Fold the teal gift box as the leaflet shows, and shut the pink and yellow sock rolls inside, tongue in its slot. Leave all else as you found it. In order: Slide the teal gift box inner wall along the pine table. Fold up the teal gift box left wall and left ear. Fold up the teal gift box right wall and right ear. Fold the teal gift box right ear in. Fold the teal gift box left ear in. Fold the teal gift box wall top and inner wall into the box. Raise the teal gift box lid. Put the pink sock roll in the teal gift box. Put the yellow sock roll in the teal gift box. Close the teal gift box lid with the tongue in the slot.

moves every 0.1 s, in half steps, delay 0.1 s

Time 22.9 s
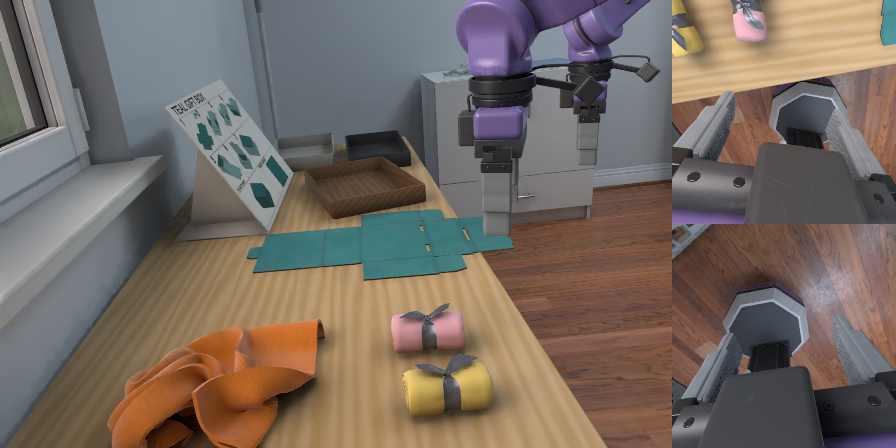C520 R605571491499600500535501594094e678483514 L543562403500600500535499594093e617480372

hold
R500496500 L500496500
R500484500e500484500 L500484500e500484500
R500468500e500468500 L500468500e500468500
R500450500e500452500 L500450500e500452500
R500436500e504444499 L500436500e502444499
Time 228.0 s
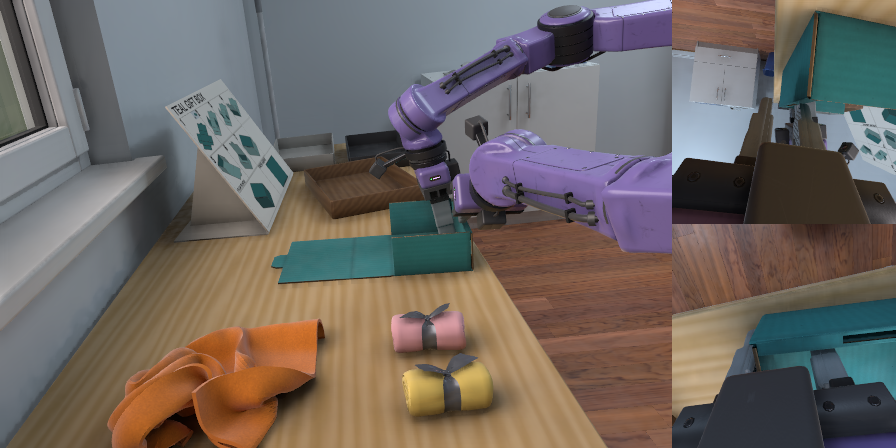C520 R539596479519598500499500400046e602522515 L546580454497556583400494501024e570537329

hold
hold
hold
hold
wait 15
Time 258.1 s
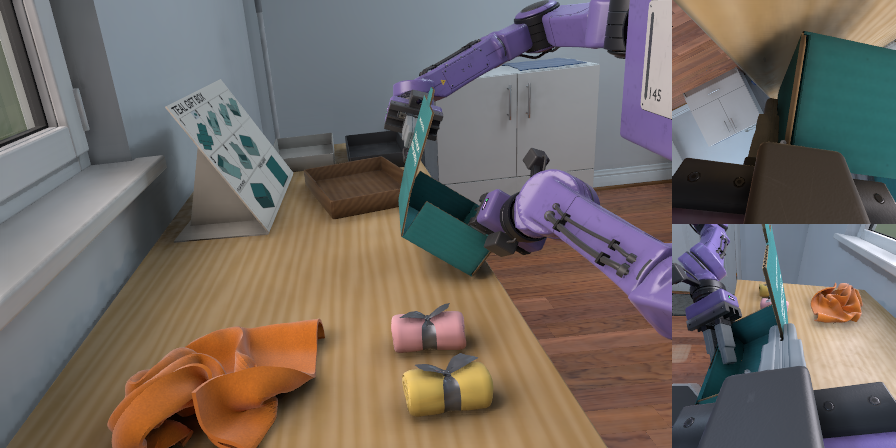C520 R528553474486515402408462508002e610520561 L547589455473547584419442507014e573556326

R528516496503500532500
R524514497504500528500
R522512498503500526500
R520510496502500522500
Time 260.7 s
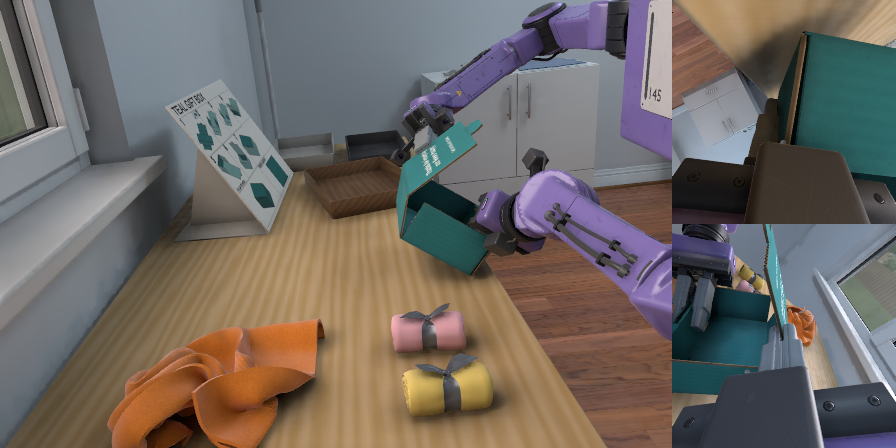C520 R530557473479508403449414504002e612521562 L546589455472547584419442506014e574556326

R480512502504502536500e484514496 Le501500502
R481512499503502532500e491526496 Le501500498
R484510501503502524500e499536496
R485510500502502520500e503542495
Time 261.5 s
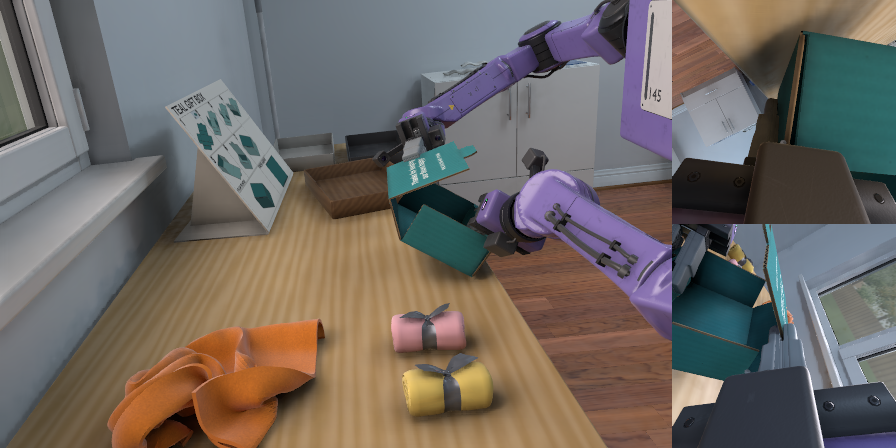C520 R525560474478504403474404502002e610532560 L546589455472547583419442505014e574557326

R474514503501502512500
R473514501
R475514501502502506500
R475514501
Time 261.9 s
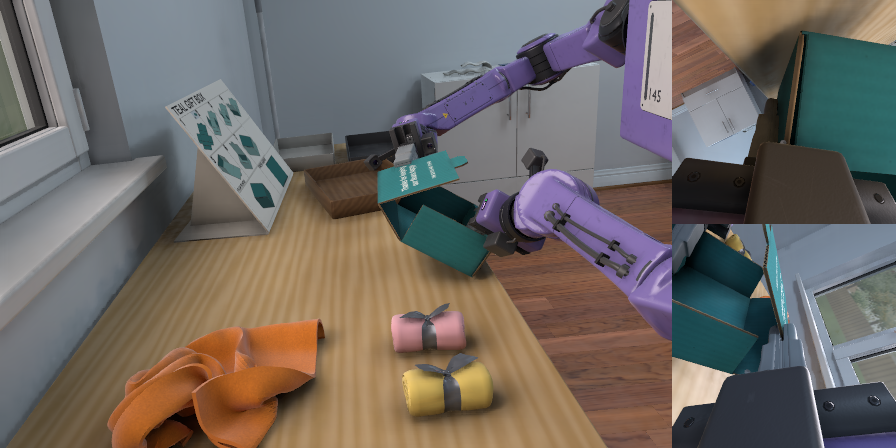C520 R521562474477503403478402502002e609536559 L546589455472548583419442506014e574557326

R477516500
R480516502499502498500
R482518501
R484518502501502496500
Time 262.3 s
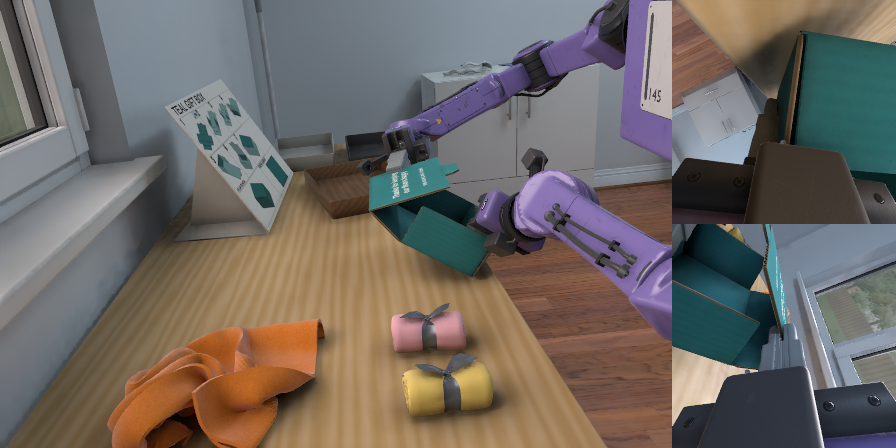C520 R518565474478503403478402502002e606539557 L546589455472548583418443506014e573557326

R486516502501502496500
R488514501500504494500
R492512500
hold
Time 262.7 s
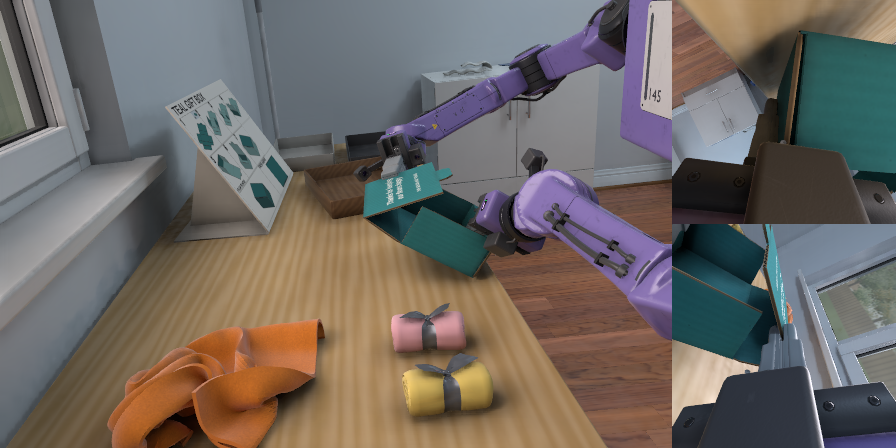C520 R516567474477504403475403502002e604541556 L547589455473548583418443506014e573556326

R496504501501502498500
hold
hold
hold
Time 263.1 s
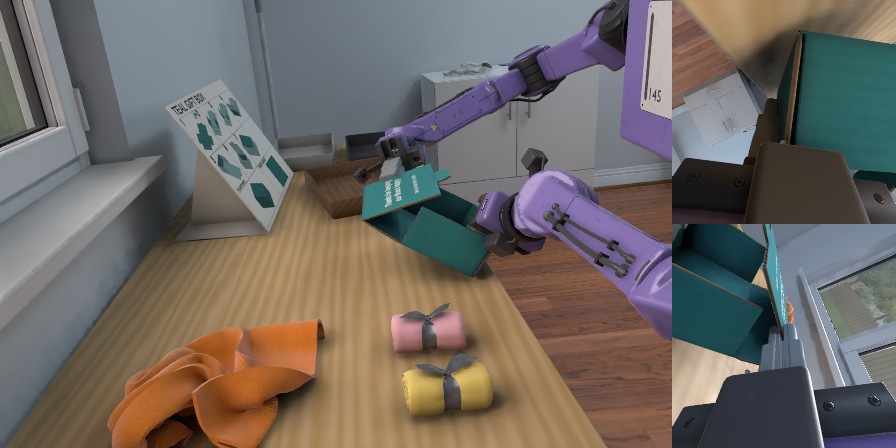C520 R516568474477504403474403502002e604541556 L547589455473548583418443506014e573556326

hold
R498502501
R496502501
R496504501
R496504501
R496506501
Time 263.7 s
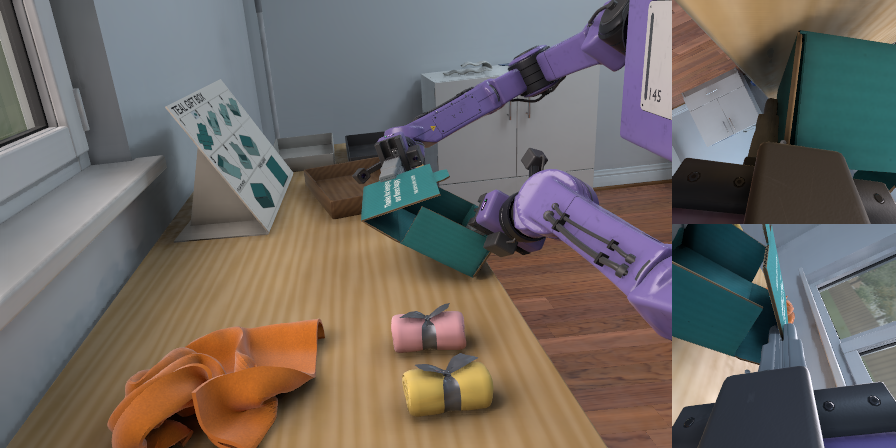C520 R515568475477504403474403502002e603541556 L546589455473548583418443506014e573556326

R496506501
R496506501
R496506501501502498500
R496506501
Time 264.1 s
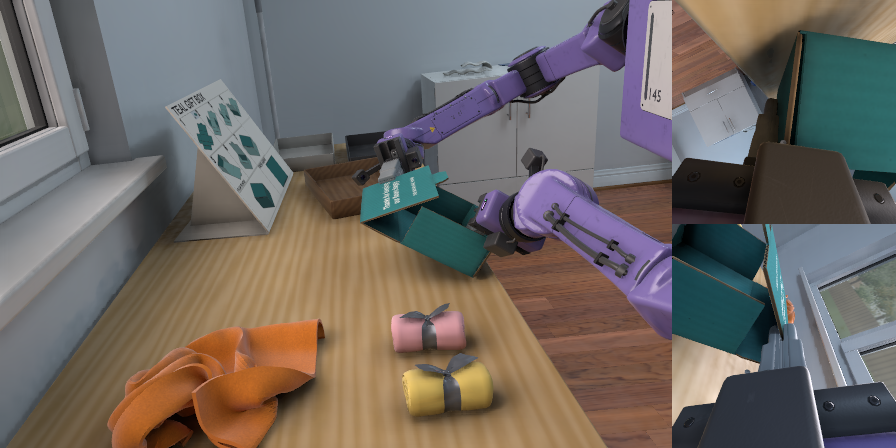C520 R515569475477504403474403502002e603542556 L547589455473548583418443506014e573556326

hold
R496504501
hold
hold
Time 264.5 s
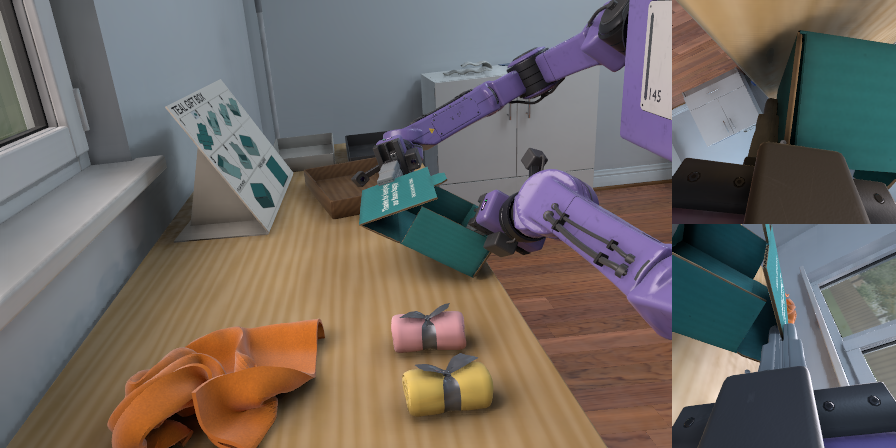C520 R514570475477504403473404502002e603542555 L547589455473548583418443506014e573556326

hold
hold
hold
hold
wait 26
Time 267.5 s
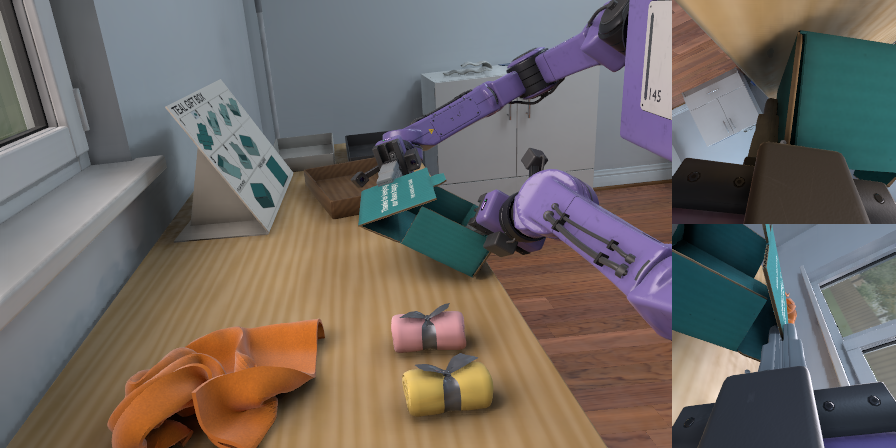C520 R514570475477504403473404502002e603542555 L547589455473548583418443506014e573556326

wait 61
R500498500499502498500
R500496500501502496500
R502492499500500494500
R502490499500500492500
R504488499499500490500
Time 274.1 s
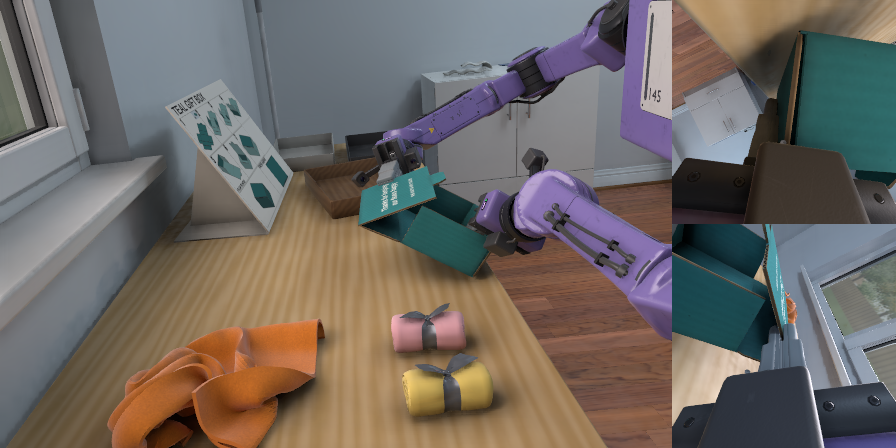C520 R514569475477505403471404502002e603541556 L547589455472548584419442506014e573556326

R504486499501500487500
R506484498500500485500
R506484498499500484500
R506484498499500482500
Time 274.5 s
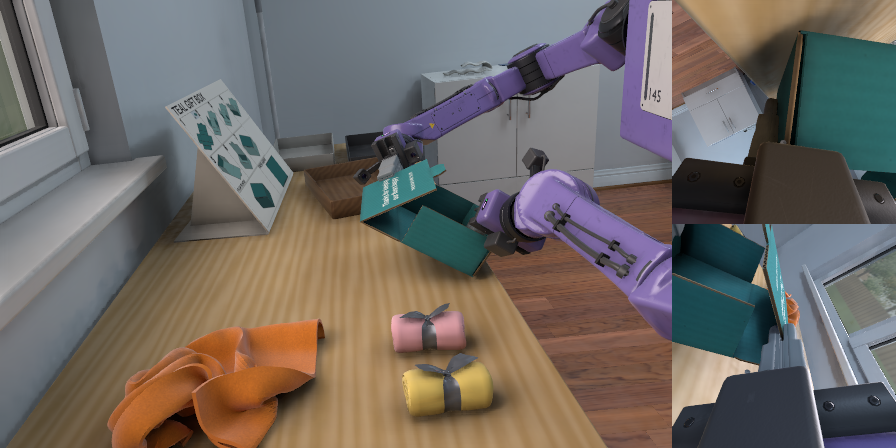C520 R515567475478506403465406503002e603540556 L547589455472547584419442506014e574557326

R506482498499500482500
R508482498499500482500
R508480498499500482500
R510480497499500482500
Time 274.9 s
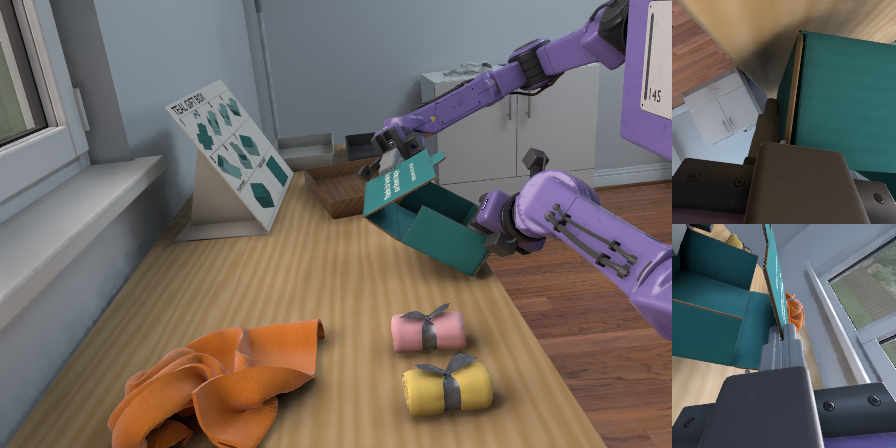C520 R516564475478507403455411503002e604537557 L547589455472547584419442506014e574557326

R510482499499500482500
R510482499499500482500
R510484499499500482500
R510484497499500482500
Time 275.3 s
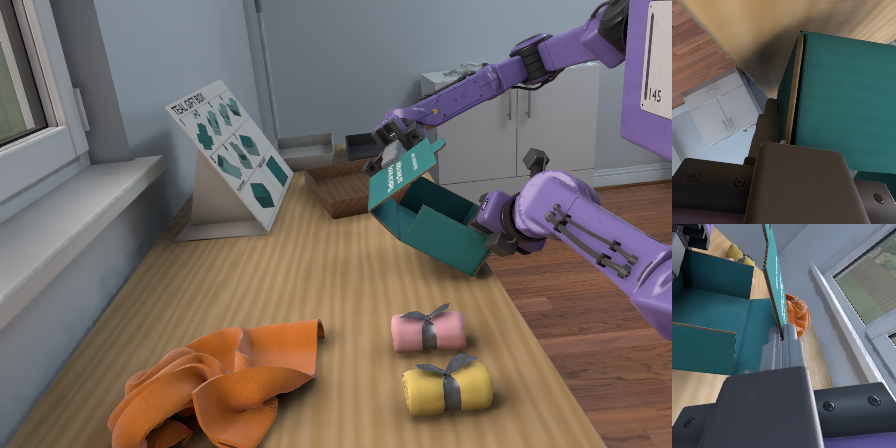C520 R517561474479509403446416504002e605534558 L547589455472547584419442506014e574557326

R508486498499500484500
R508488498498500486500
R506490498499500488515
R506492498499500490512
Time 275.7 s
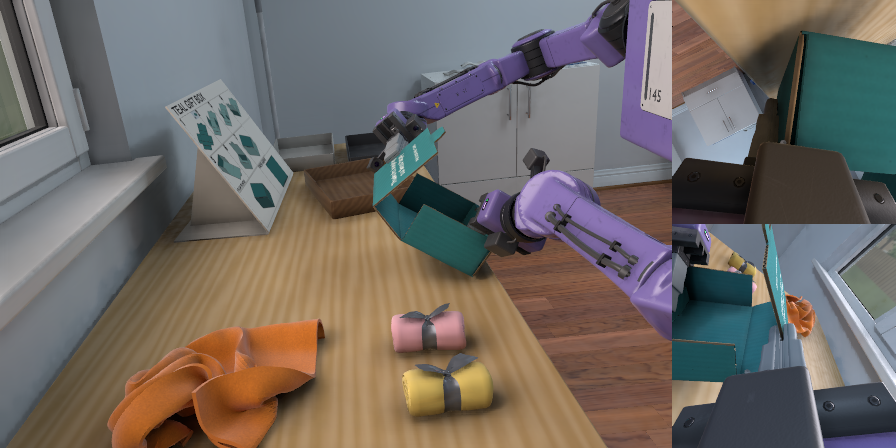C520 R518559474480510403439421505002e606533559 L547589455472547584419442506014e574557326

R503492497500500492520
hold
hold
R500498500
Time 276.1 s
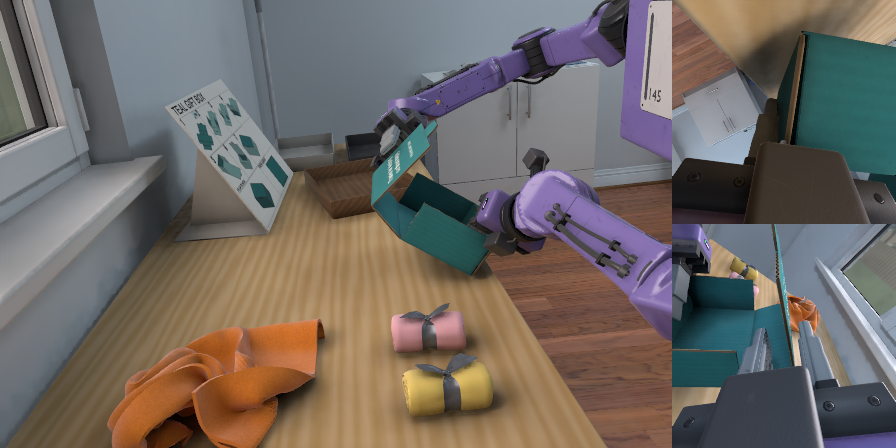C520 R519558474480511403435424505030e606532559 L547589455472547584419442506014e574557326

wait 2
R496500501501502496500 L500500500499500498500
R492502500502504493500 L498500501501500496500
R488504501505506490500 L496498499500500492500
R486506502507508488500 L494498500499500490500
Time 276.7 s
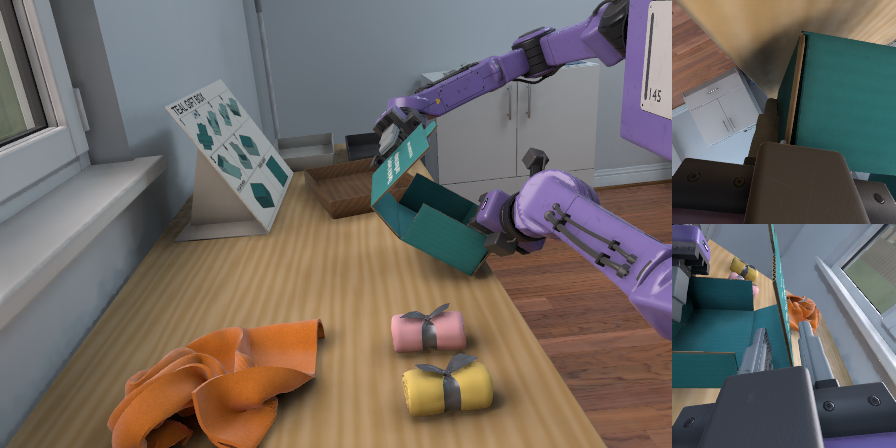C520 R518558474479512403433426505030e606532559 L546589455473547584418443506014e573556326

R484506502508510485500 L492496500499500488500
R482504501510510485500 L490496501498500486500
R480504502510510483500 L490496501498500484500
R478506502511510480500 L490496501499500482500
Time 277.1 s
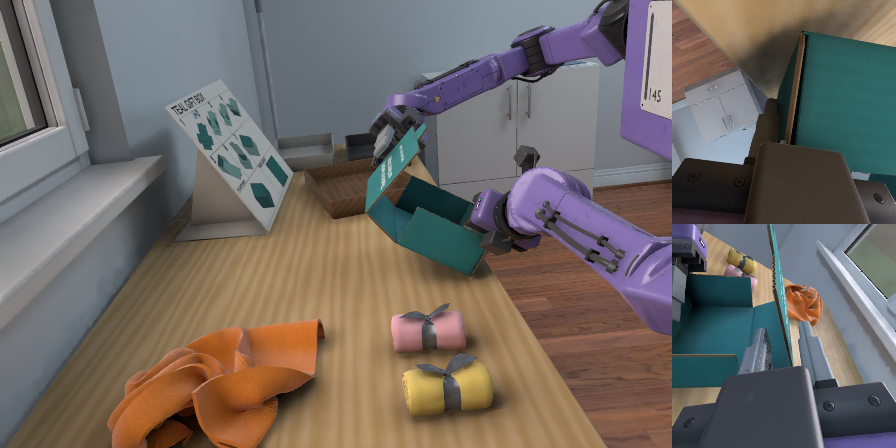C520 R516559474476518405428431505030e605531559 L545588455476550583414449506014e570553326

R476508503512512478500 L488496501499500482500
R473508501514514477500 L488498501498500480500
R471508500516514475500 L486498502498500480500
R471508500518514474500 L486498502498500478500
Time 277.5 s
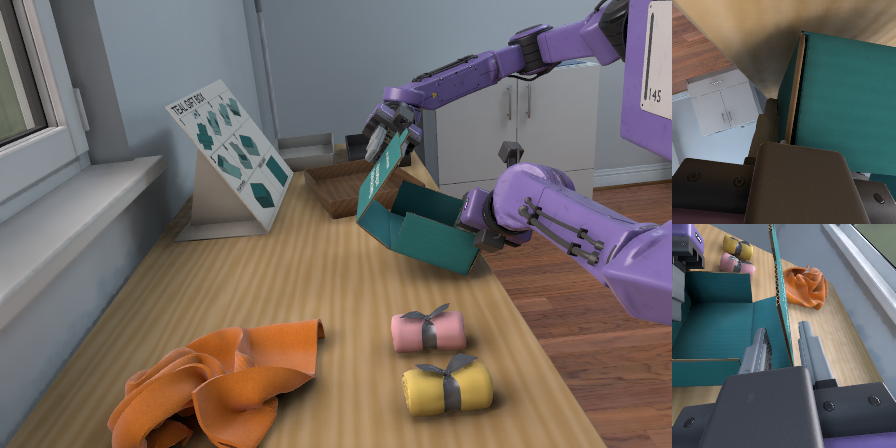C520 R512560475472528408421440506030e603530559 L543588455482553583409458507014e567549327

R470510503518512474500 L484498502498500478500
R471512502518512474500 L486498502498500478500
R471512502518512474500 L486498502498500478500
R473514501519512474500e469500488 L486498502498500478500
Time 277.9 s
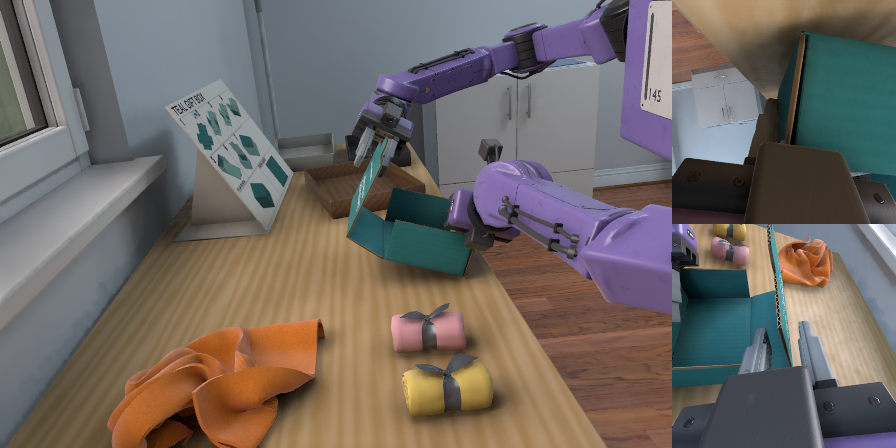C520 R508561475471539412414450506030e600529558 L541588456488555582405469507014e565547329

R473514501519510474500e465500485 L485500500498500480500
R473516499519508474500e462498484 L486502502498500480500
R471516500518508476500 L486504502498500480500
R473518499516508477500 L486502502499500482500
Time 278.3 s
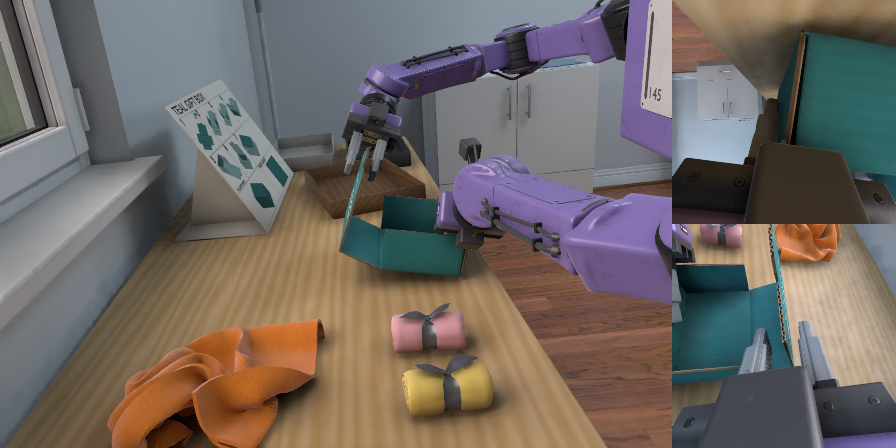C520 R503564475474553419407464506030e592528555 L539588456495557582402482507014e562544331

R476516503517506479500 L488502501499500484500
R478516504515506481500 L490502503499500484500
R482514503513504482500 L490502503500500485500
R484512501512504484500 L490502503501500487500
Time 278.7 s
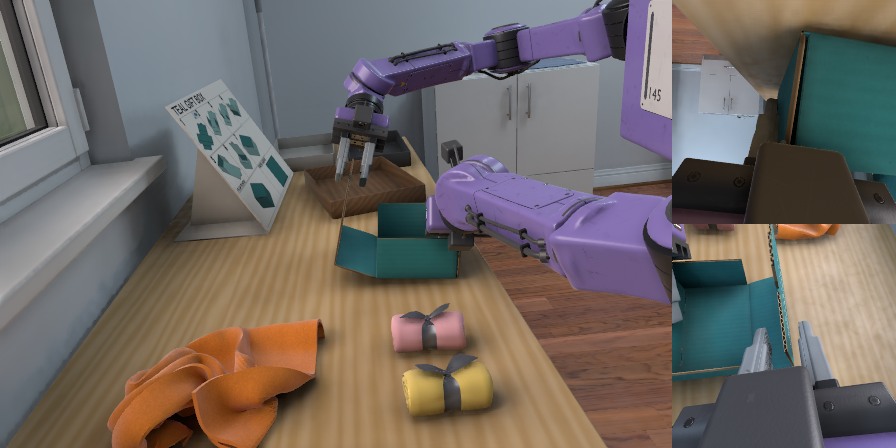C520 R499567475477562425404473507030e588528552 L537589456500558581401491507014e562544332

R489508499511502488500 L492502500500500492500
R494504500509502493500
R498502499 L498502499499500498500
R500500500 L500500500
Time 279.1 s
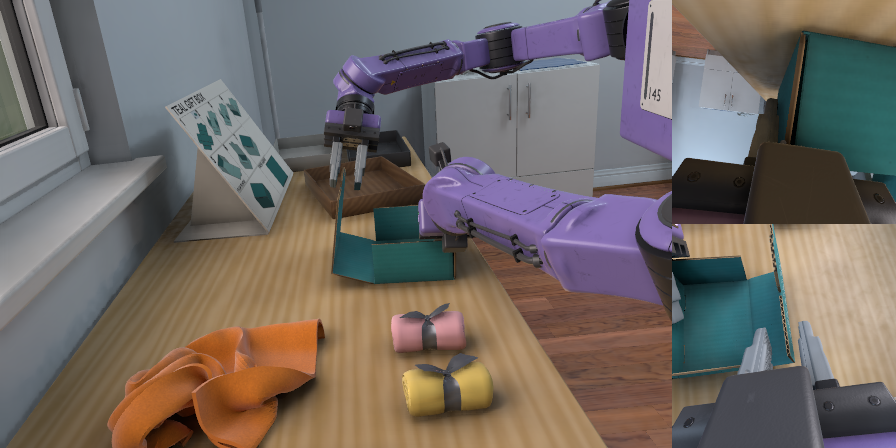C520 R497568475481568429402480507030e584526550 L536589457504558581400497507014e561545333

hold
hold
R500500500500500500482
R498500501500500500470
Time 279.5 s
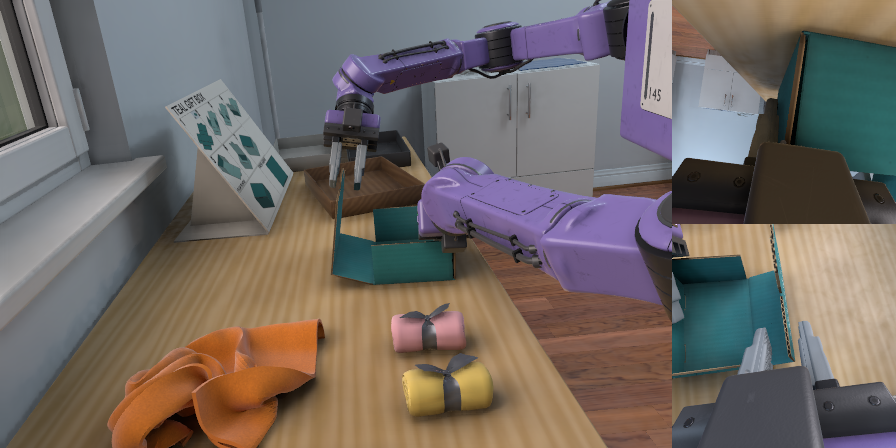C520 R497568475481569430402480507022e583526550 L536589457504558581400497507014e561545333

hold
R500500500
hold
hold
L500500500500500500518
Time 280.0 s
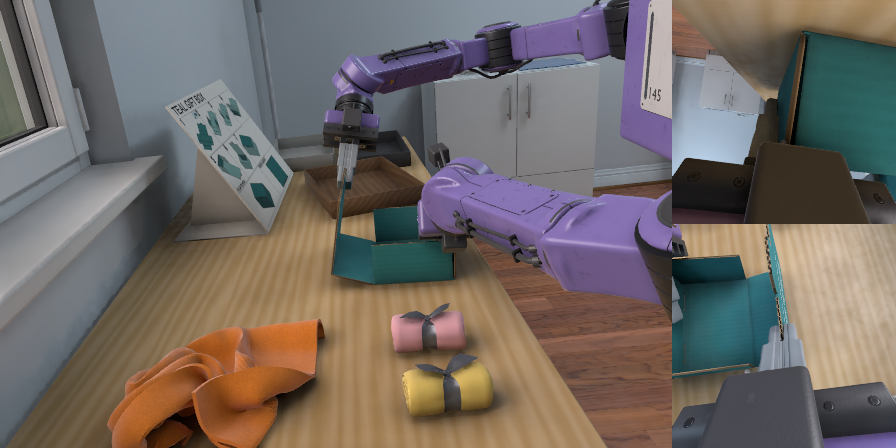C520 R497568475481568430402480507002e583526550 L536589457504558581400497507014e561545333

hold
hold
hold
L502496499
L501488498
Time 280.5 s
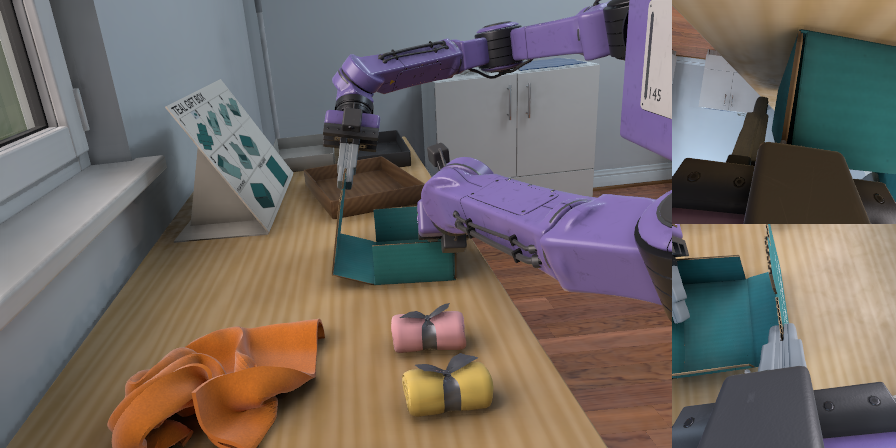C520 R497568475481569430402480507002e583526550 L536589457504558581400497507032e561545333

L500474494
L499458490
L500446485500502500500
L501438481499504502500
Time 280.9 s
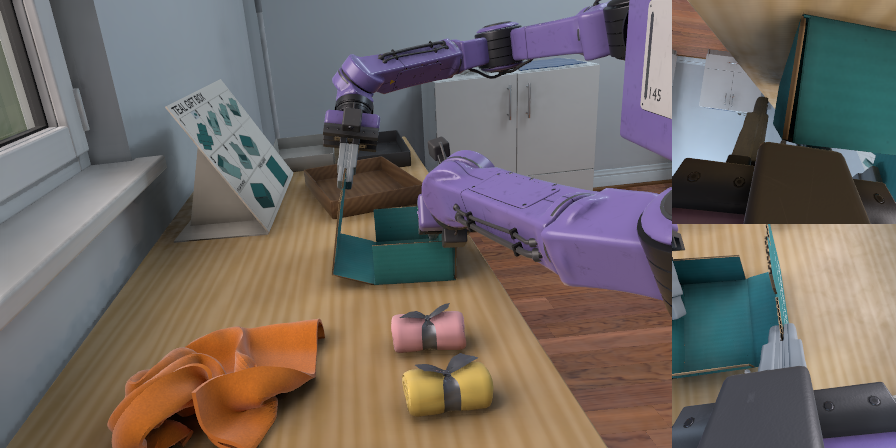C520 R497568475481569430402480507002e583526550 L536585456504558581400497507032e561542332

L500440477495508506528
L501448473493514510500
L499458469487520514500
L498468465484526517500
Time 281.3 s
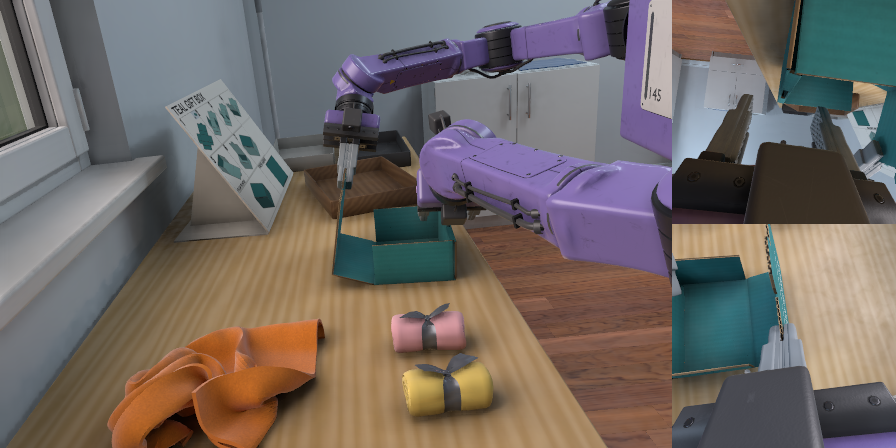C520 R497568475481569430402480507002e583526550 L536577452505560580401495511060e561538329

L498474463483530520500
L497480461481530520500
L497480459481532522500
L499480459481532522500
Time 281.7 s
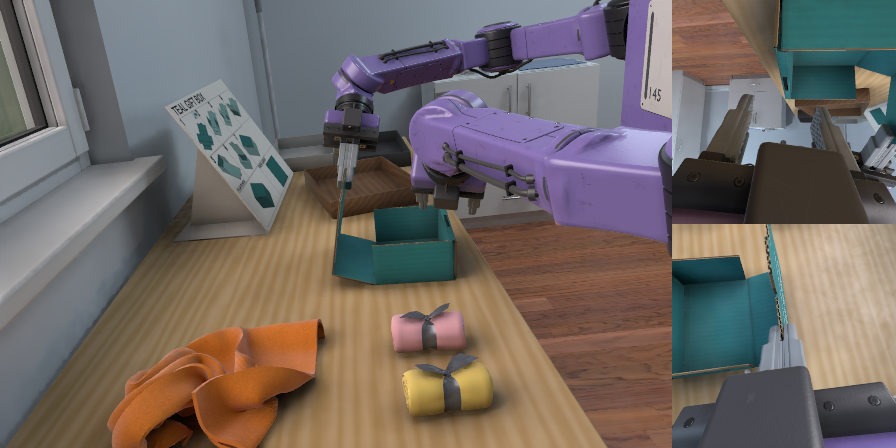C520 R497568475481569430402480507002e583526550 L535572446511569572405485528060e560530328

L499480459481532522512
L497484459481530520500
L492490459481530520500
L490498457481530520500
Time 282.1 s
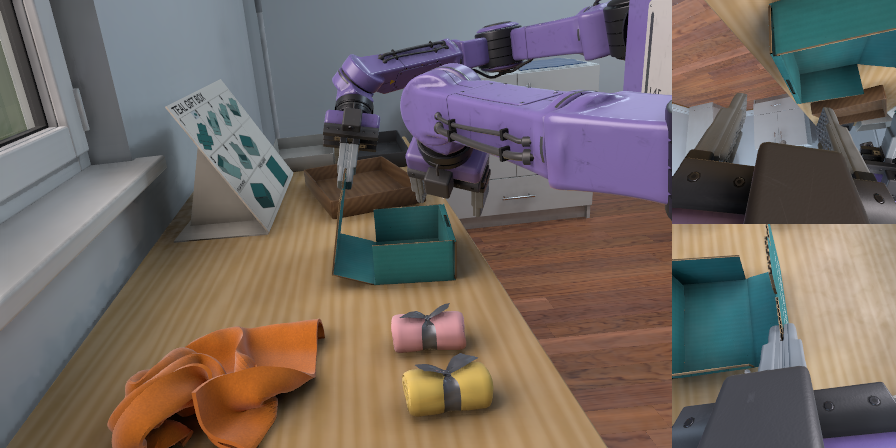C520 R497568475481569430402480507002e583526550 L535569440514576564413479544072e559525327

L487504454481532522500
L484510452481532522500
L484514452481532522500
L486516452481530522500
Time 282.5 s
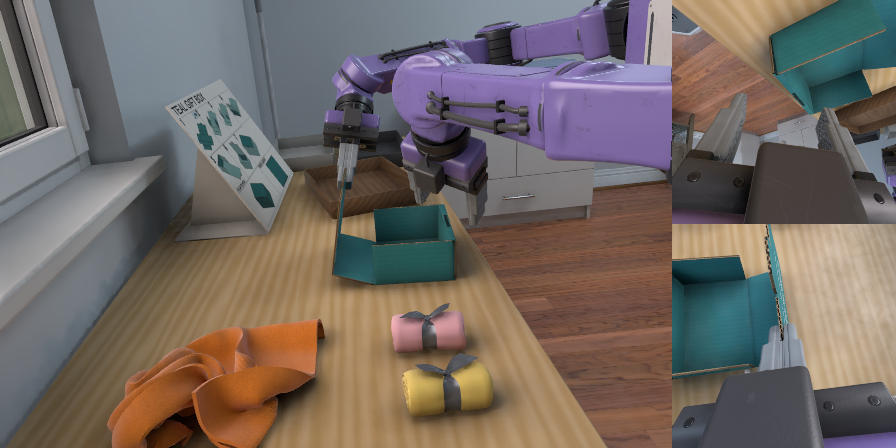C520 R497568475481569430402480507002e583526550 L533569433514584553425474561072e559520327

L486516452481530522500
L484516451481530522500
L482516451481532522500
L480516452481532520500
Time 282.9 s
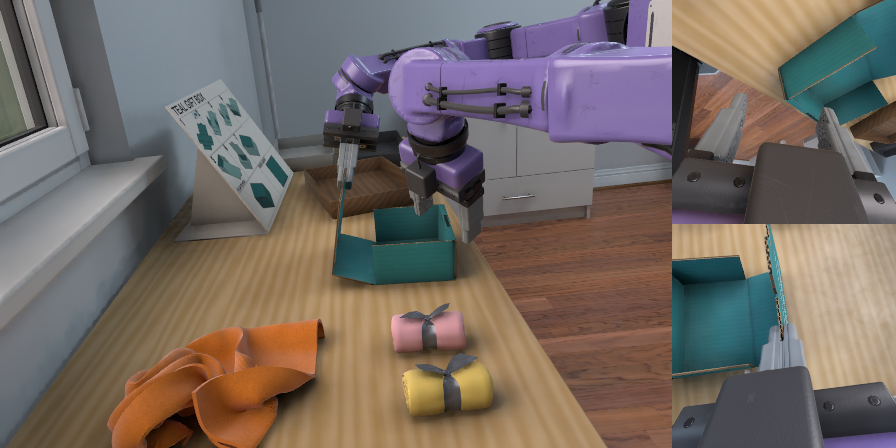C520 R497568475481569430402480507002e583526550 L530572424511591541442473577072e560515326

L480516452479530521500
L482514453479530523500
L482512453481530522500
L482512453481532522500
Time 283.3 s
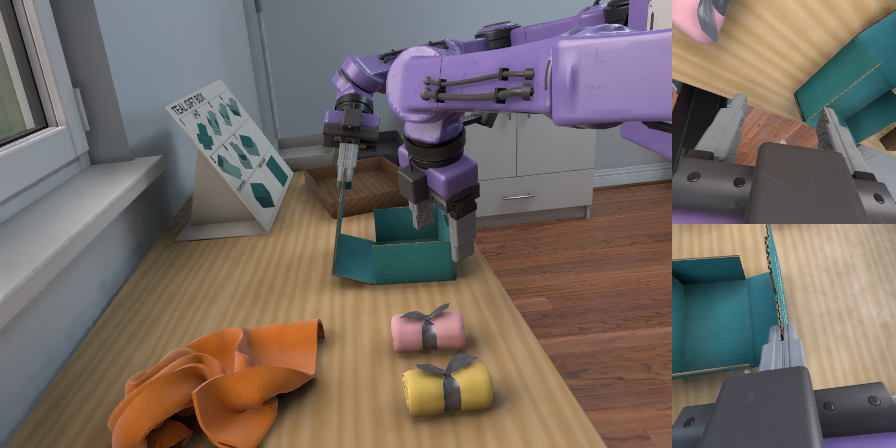C520 R497568475481569430402480507002e583526550 L527574416506596529459476588072e561512325

L480510454481530522500
L482512451481530522500
L482512453481530522500
L483514455481530522500
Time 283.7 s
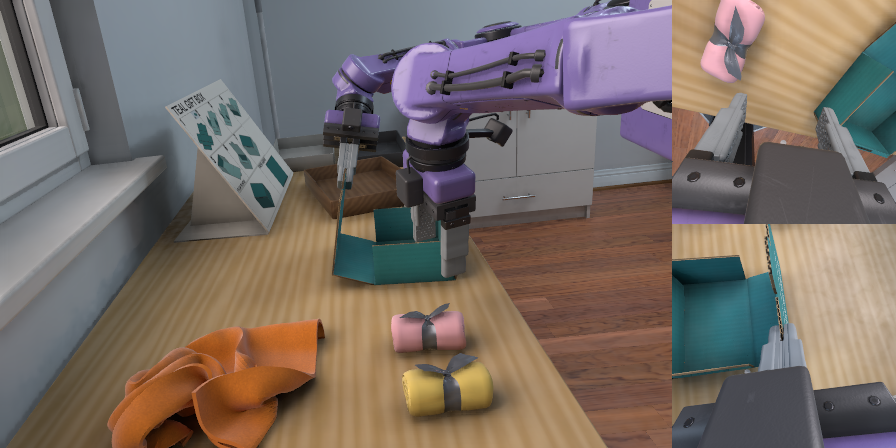C520 R497568475481569430402480507002e583526550 L524576409498598519477481596072e562509324

L481514456481532522500
L479512456481532522500
L480512458481530520500
L480510460483526520500e509496489
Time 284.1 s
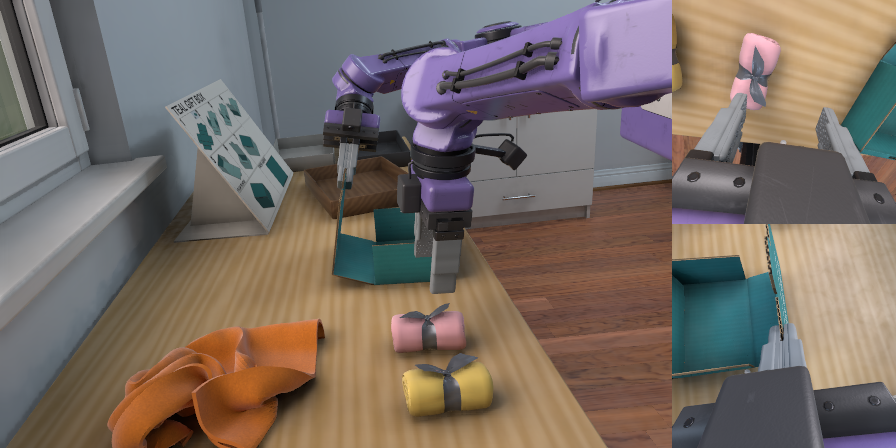C520 R497568475481569430402480507002e583526550 L521578402489599510497490599072e564506322

L482506468486522517500
L487504475489518513500
L491502482492512509500
hold
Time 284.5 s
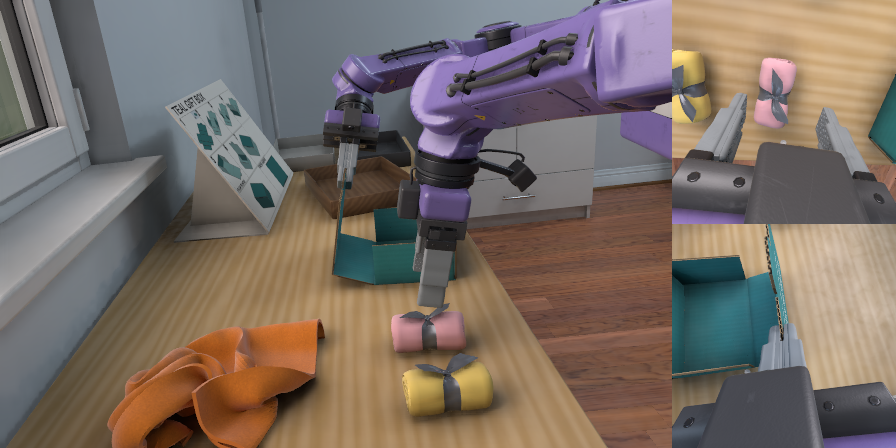C520 R497568475481569430402480507002e583526550 L519580396481598504510498599072e565506321

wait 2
L500500500
hold
L500502500
L500508500
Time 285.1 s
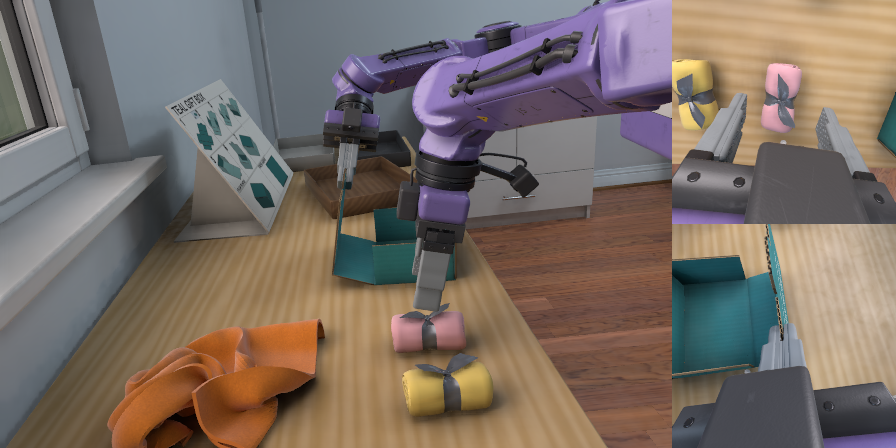C520 R497568475481569430402480507002e583526550 L518580395480598503511499599072e565506320

L498518499
L498530499500498500500
L498540499500496500500
L498548499
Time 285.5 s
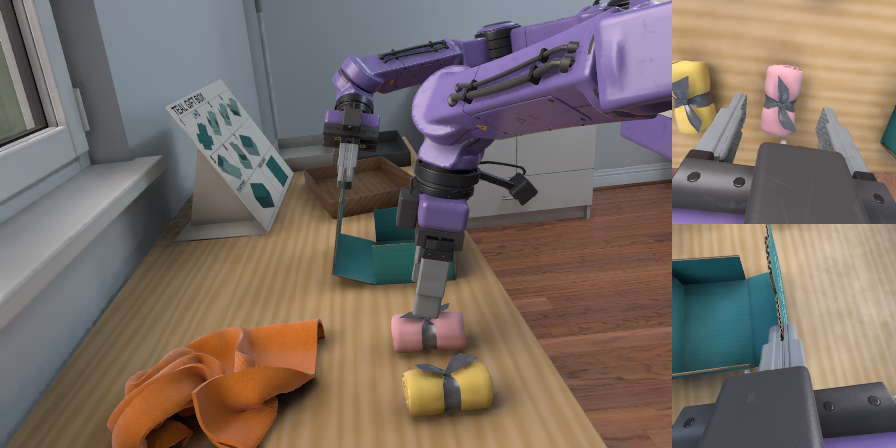C520 R497568475481569430402480507002e583526550 L518583395480598503511499599072e565507321

L497554497500496500500
L499554498500496500500
L499550498
L502540499501496502500
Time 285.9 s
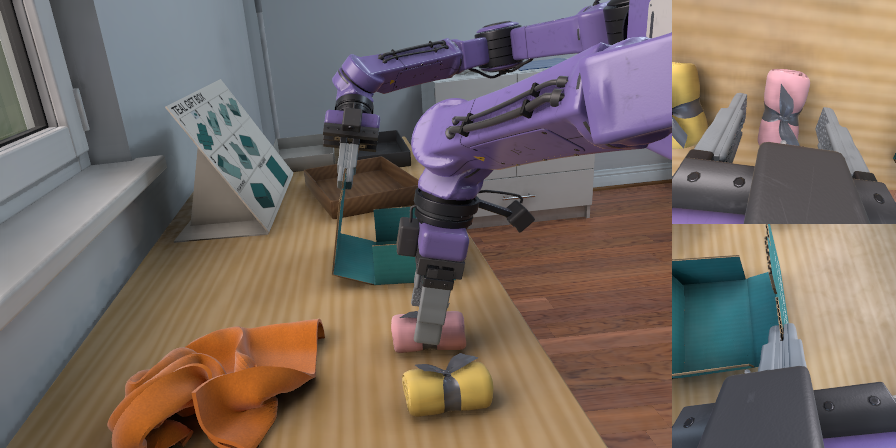C520 R497568475481569430402480507002e583526550 L517592395480598502508499600072e563511322

L502532499
L504520499
hold
hold
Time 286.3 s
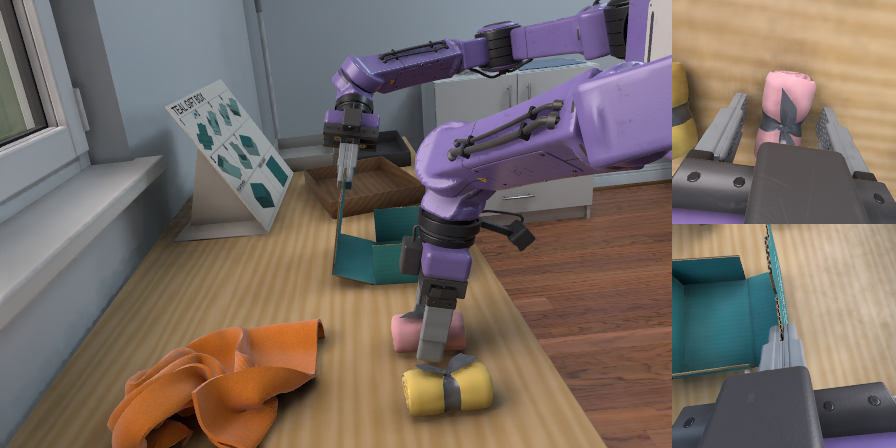C520 R497568475481569430402480507002e583526550 L518596395479598502507499600072e562512323

L500500500500500500460
L500500500500500500460
L500500500500500500475
hold
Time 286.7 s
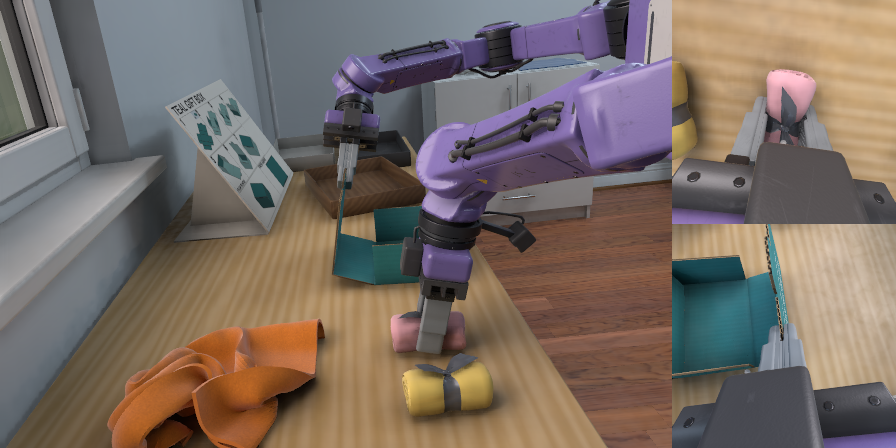C520 R497568475481569430402480507002e583526550 L518596395479598502507499600031e562513323

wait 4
L500488500
L501476502
L501460504
L502450506
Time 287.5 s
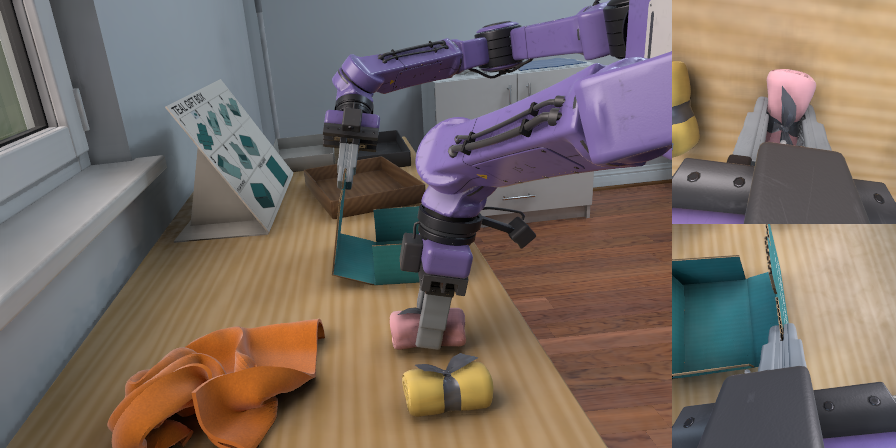C520 R497568475481569430402480507002e583526550 L518593395479598502507499600031e563511322

L502440514
L503436524e497474511
L505434540e490474522
L505436553e482476532
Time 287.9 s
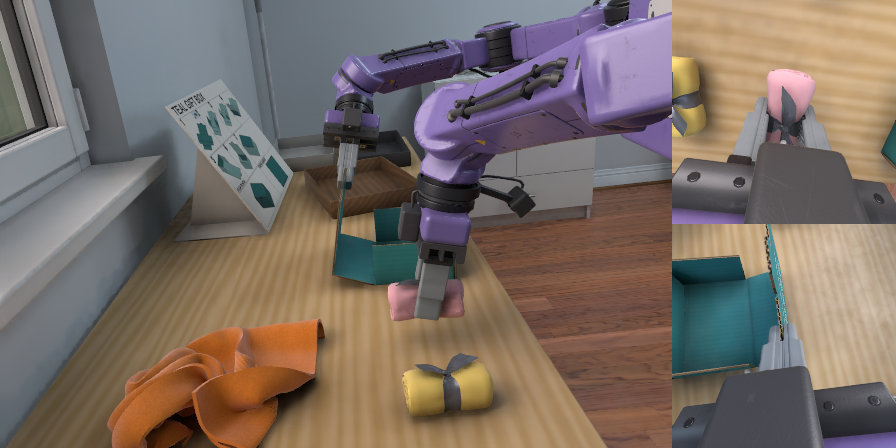C520 R497568475481569430402480507002e583526550 L518584398479598502507499600031e563507323

L504442563
L504452572
L505462576
L504472580
